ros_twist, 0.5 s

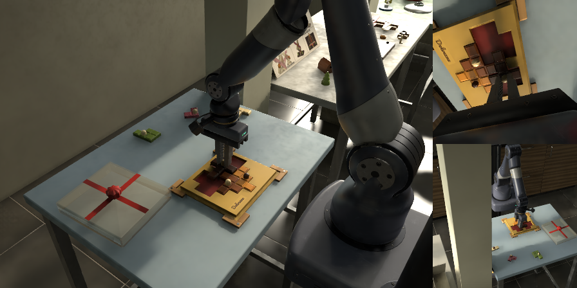R 425 -6 39, 0 0 -100, 100 0 0, 13. Base. Camera 2 622 660, 46 -65 -60, -81 -58 0

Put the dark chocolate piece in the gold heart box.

twist: {linear: {x: 0.000, y: 0.001, z: -0.015}, angular: {x: 0.00, y: 0.00, z: 0.00}}
gripper: {position: 0.009}
cmd_vel: {linear: {x: 0.000, y: 0.000}, angular: {z: 0.000}}
